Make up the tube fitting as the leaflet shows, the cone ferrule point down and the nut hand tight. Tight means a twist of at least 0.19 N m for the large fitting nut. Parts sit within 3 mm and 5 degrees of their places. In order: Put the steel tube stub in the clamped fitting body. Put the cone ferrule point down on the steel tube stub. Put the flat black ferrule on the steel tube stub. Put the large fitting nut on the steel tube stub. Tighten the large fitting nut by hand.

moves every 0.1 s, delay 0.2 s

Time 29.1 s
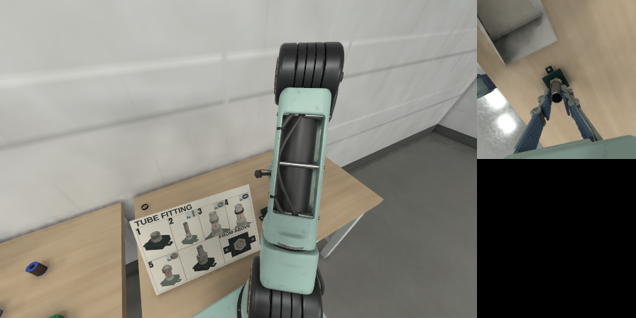C541 R545663370499600502478498597024e532519324

R500503500
R500503500
R500503500
R500503500
R500504500
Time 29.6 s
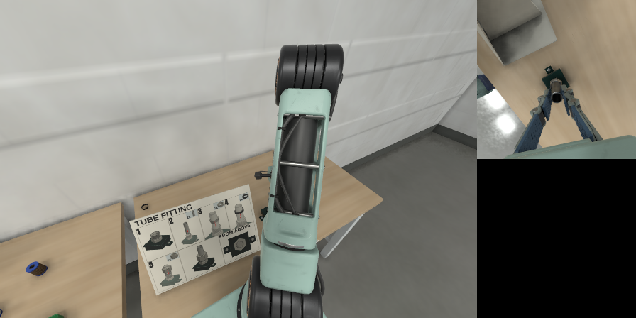C541 R544665370499600502478498597024e532520325

R500500500
hold
hold
hold
hold
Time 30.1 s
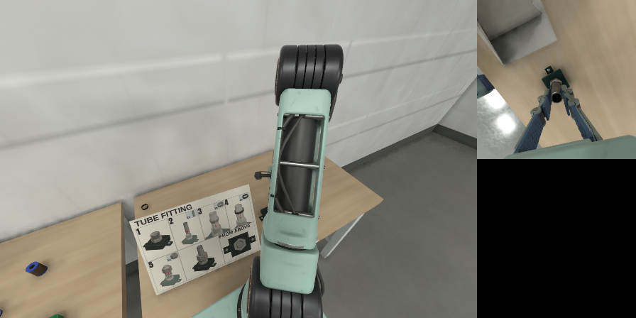C541 R544665370499600502478498597024e532520325

hold
R500500500500500500522
hold
hold
hold
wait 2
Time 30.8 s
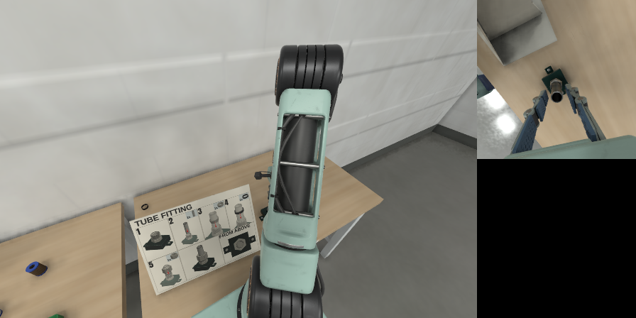C541 R544665370499600502478498597046e532520325

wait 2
R500496500
R500491500
R500483500
R500475500
R500466503
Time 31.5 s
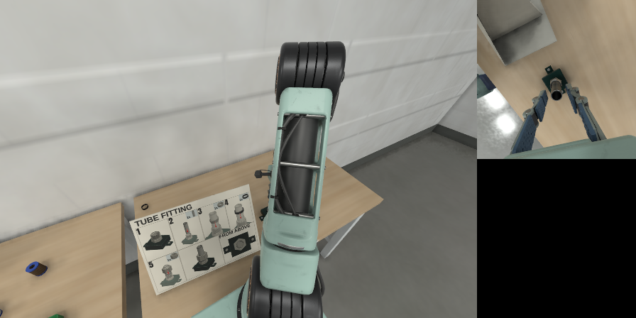C541 R544662370499600502478498597046e531519324

R499463507
R493474521
R486489535499499500500
R481498543
R480500542499499500500
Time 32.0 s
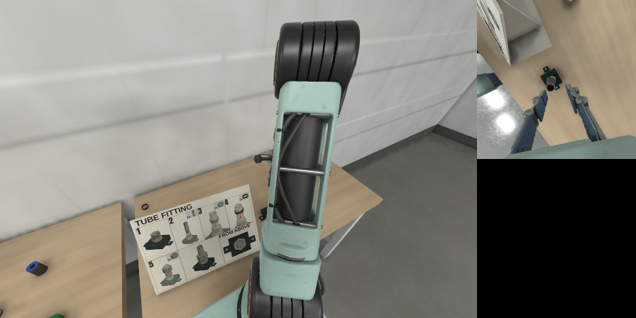C541 R541646379499600502477498597046e528514318

R477500538500498500500
R473500535
R467501529501499500500
R463502523501499500500
R459503513501499500500e478508507
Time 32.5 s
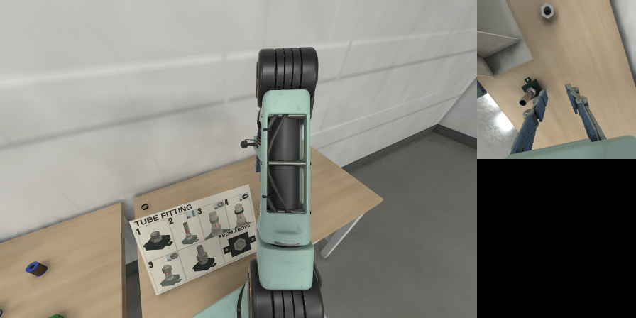C541 R527646399499600501475499597046e522523329

R456503503500499500500
R454503496500498500500
R456504492
R457503490500499500500
R457502490500499500500
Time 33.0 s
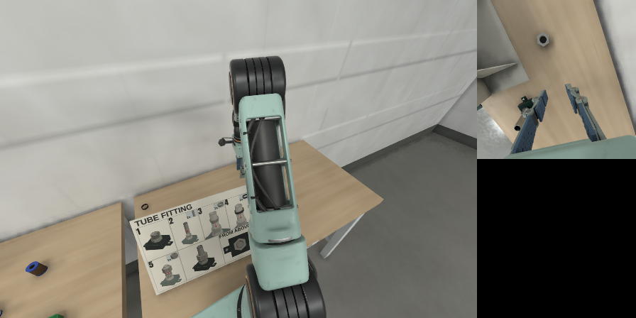C541 R503648401500600501472499596046e510525331

R456502489500499500500
R456503487500498500500
R456505487
R455506488500499501500
R456506488500499501500
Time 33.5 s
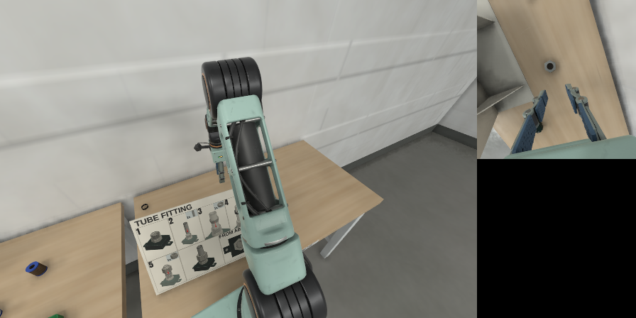C541 R479650394500600500470500595046e499526328

R456506486500499500500e476506495
R456507485499498500500e475507495
R456507486
R459508487500499500500
R459509485
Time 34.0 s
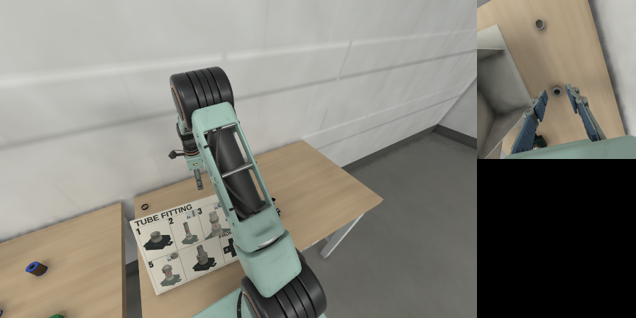C541 R455653387500600500468500595046e487530326

R458510484500499501500
R458510485500498501500
R458510486
R459512486500499500500
R461517486500499500500
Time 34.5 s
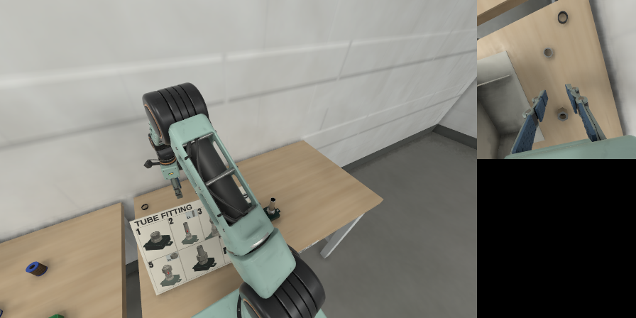C541 R432659379500600500466501594046e475536324

R464523486
R471531488500499501500
R479536491
R487534495
R493528497
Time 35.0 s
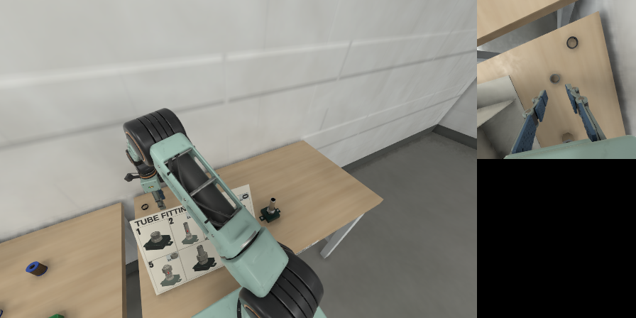C541 R414673372501600499464501593046e463550324

R498519498
R500511499
R500504500
R500501500
hold
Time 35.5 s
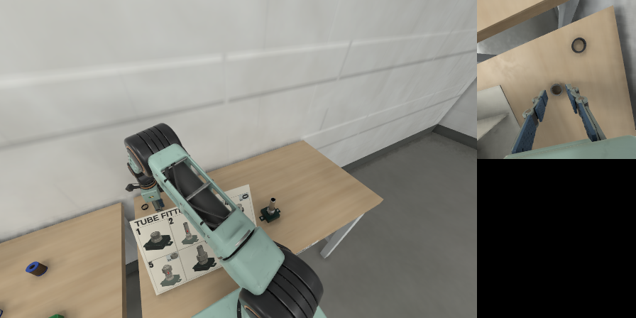C541 R412683371500600499464501593046e460556325

hold
R500505501500500500497
R501511501500500500494
R501514501
R500513500e494509498
R500508500e495505496
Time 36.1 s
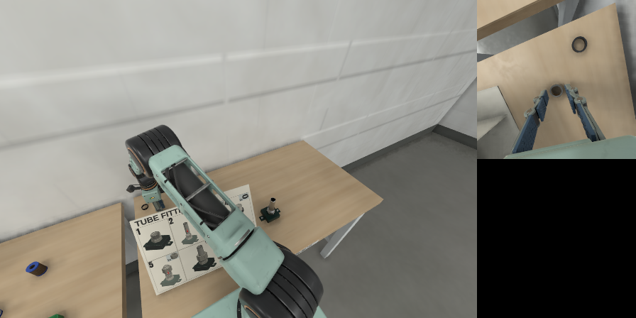C541 R413686371500600499464501593040e460559326

Re499501499
hold
hold
R500500499500500499496
hold
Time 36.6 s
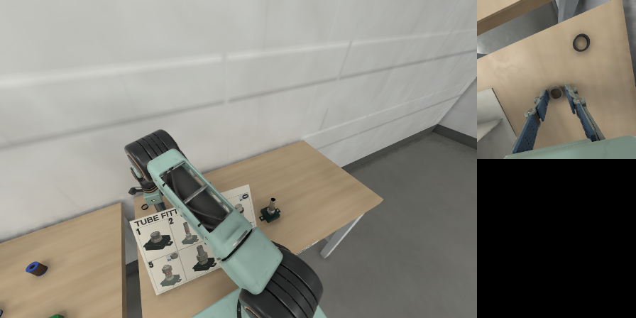C541 R412689371500600499464501593040e459560325

R500500499
hold
hold
R500499500500500500490
hold
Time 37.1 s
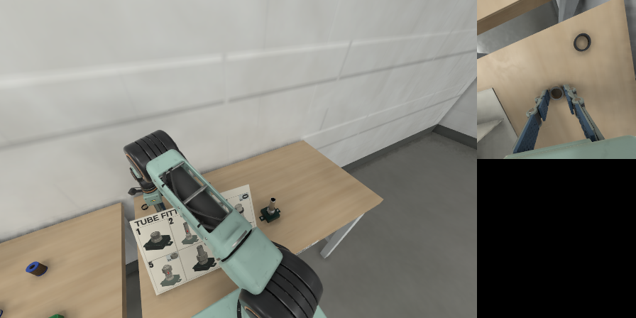C541 R413689371501600499464501593036e458560325

hold
hold
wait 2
R501497500
R501491500
R502483500
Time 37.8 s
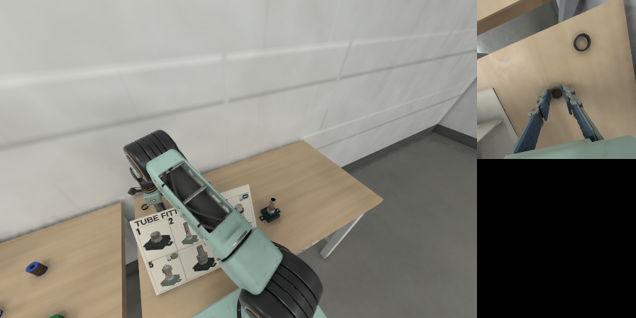C541 R413688371501600499464501593031e459560325

R503475501
R508466503
R514461504500500500500
R522462507500501500500
R529467509
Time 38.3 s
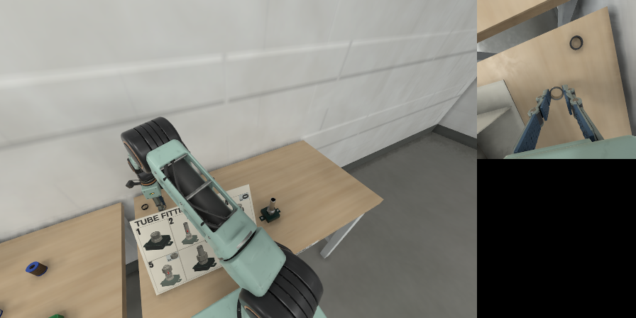C541 R417673372500600500464500593031e464548323

R535475513499501500500
R538482514
R541486515500502499500
R542488515
R542488515
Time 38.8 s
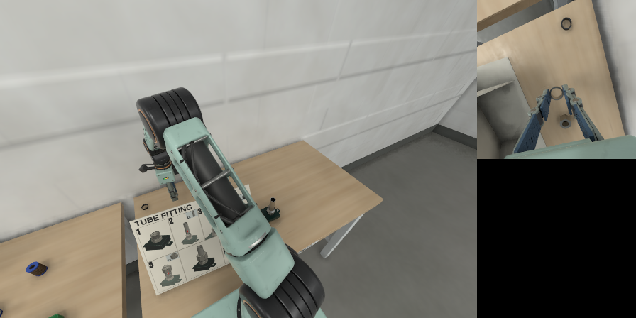C541 R436660379500600500466500594031e477535324

R543488516500501500500
R542490516499502500500
R542491517
R542492516500501499500
R543492514e518493501
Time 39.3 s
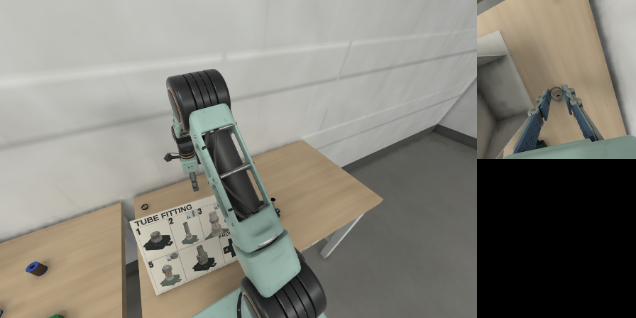C541 R459654388499600499468501595031e490529327

R543492513500502500500e518494501
R542494513500502500500
R544496514
R543496513500501499500
R544497512500502499500
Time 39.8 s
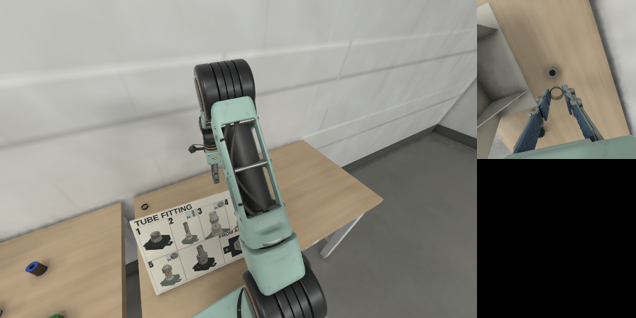C541 R483650395500600500471500596031e501526329

R544498511
R544499511500501500500
R543498511
R543498509500502500500
R544498506
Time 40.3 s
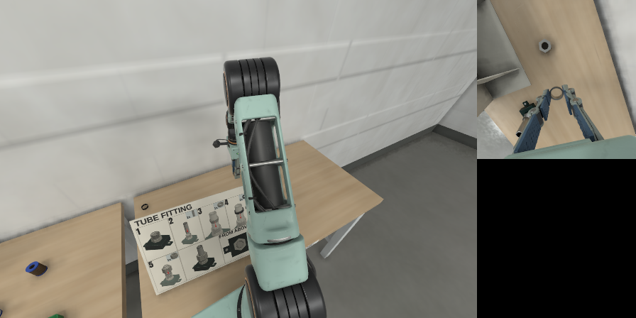C541 R507649401500600499473501596031e512526332

R544497497501501500500
R542497486501501500500
R537497476500502499500
R531499469e510485484
R526499464500501500500e508484481
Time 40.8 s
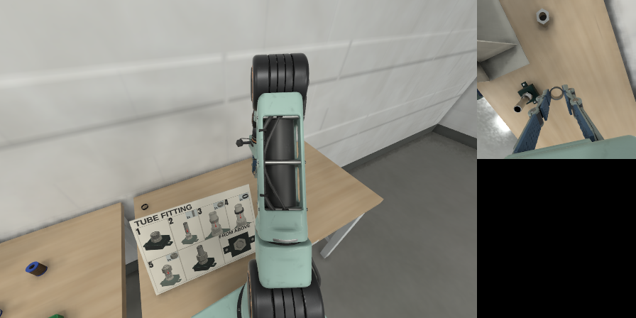C541 R530647397500600500476500597031e523522329

R522499460500501500500
R521500459
R518503461
R513510469
R507516480
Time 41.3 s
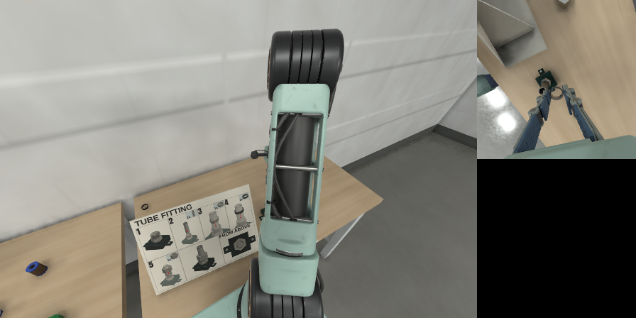C541 R543648376500600501477499597031e528513317

R502515490
R499510497
R499505500
R499502500
hold
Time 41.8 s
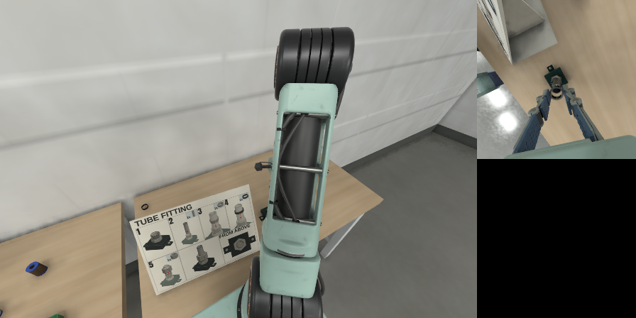C541 R544654370500600500477500597031e530514318

hold
hold
R500502500
R501504500
R501505500
R501504500
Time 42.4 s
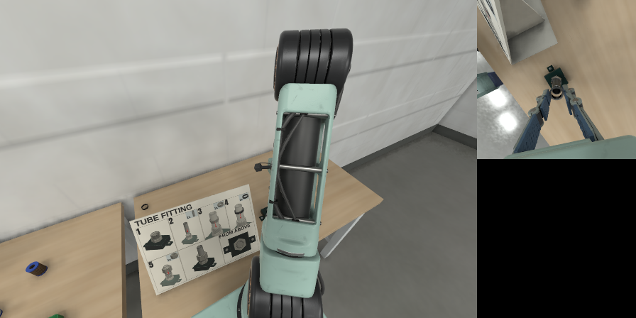C541 R544655370500600500477500597031e530515319

R500504500
R500504500
R500503500
R500502500
R500503500
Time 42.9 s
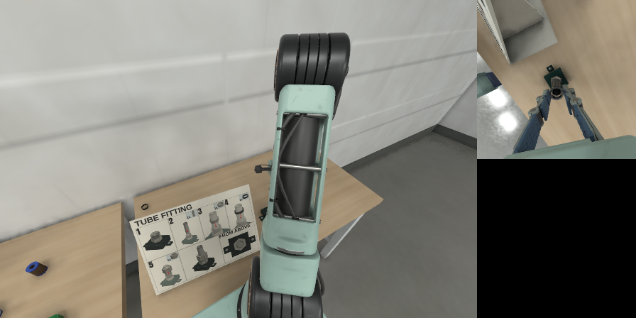C541 R544657370500600500477500597031e530516320

R500503500
R500503500
R500503500
R500503500
R500504500
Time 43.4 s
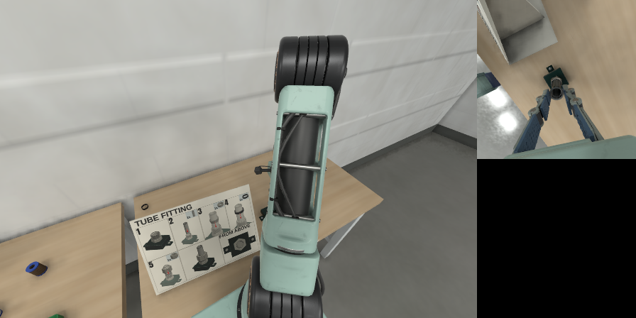C541 R544659370500600500477500597031e530517322

R500506500
R500506500
R500506500
R500505500
R500505500
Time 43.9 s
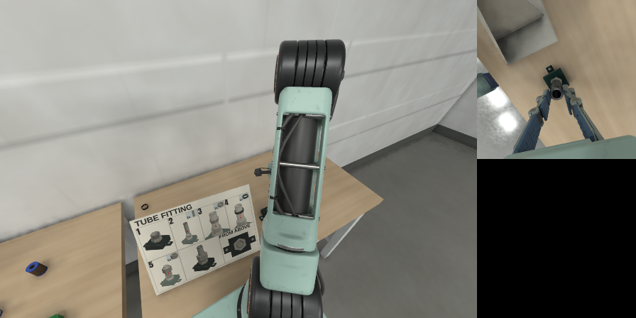C541 R545661370500600500477500597031e531518323

R500505499
R500505499
R500505500
R500506500
R500506500
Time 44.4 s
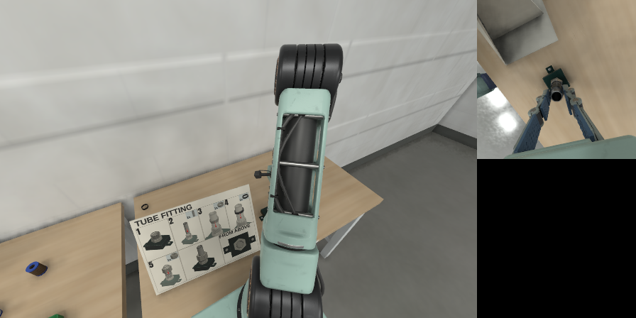C541 R545664370500600500477500597031e531520325

R501505500
R500505500
R500505500
R500505500
R500505500
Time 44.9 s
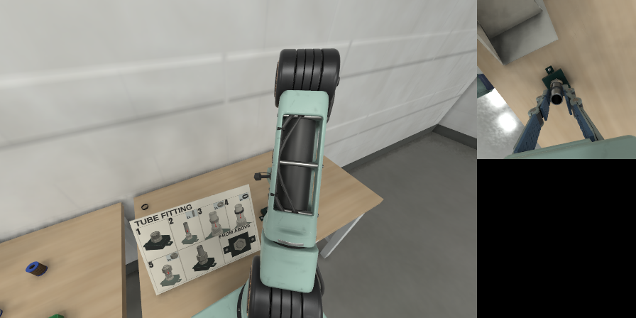C541 R544668370500600500477500597031e532522327

R500506500
R500506500
R500505500
R501505500
R501505500
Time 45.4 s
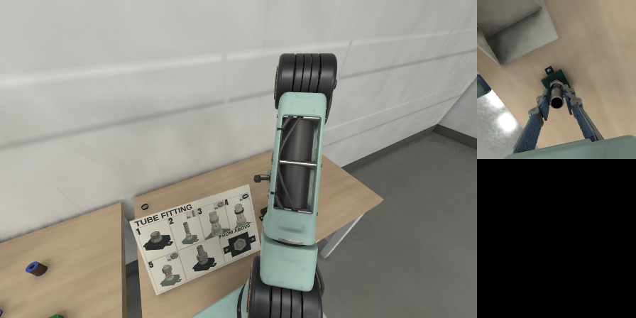C541 R544671370500600500477500597031e533524329

R500505500
R500505500
R500506499
R500505499
R500503499
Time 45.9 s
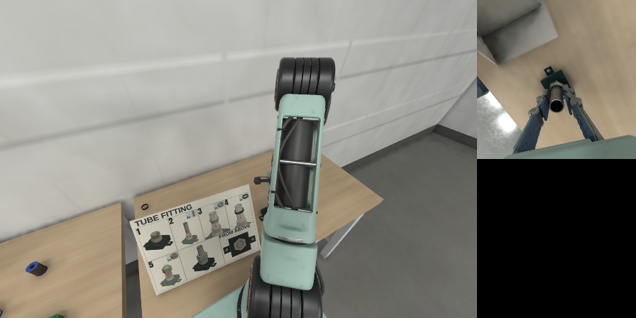C541 R545673370500600500477500597031e533525331

R500500500
hold
hold
hold
hold
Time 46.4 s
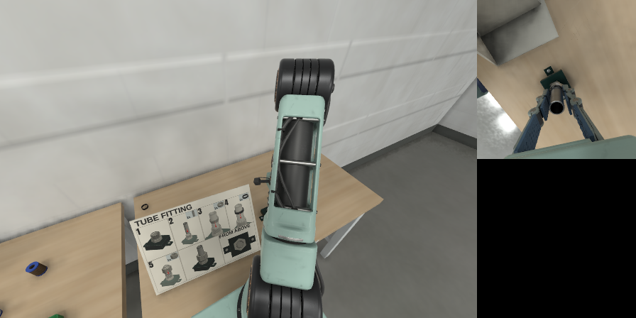C541 R545674370500600500477500597031e533526332

hold
R500500500500500500515
hold
hold
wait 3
R501497500
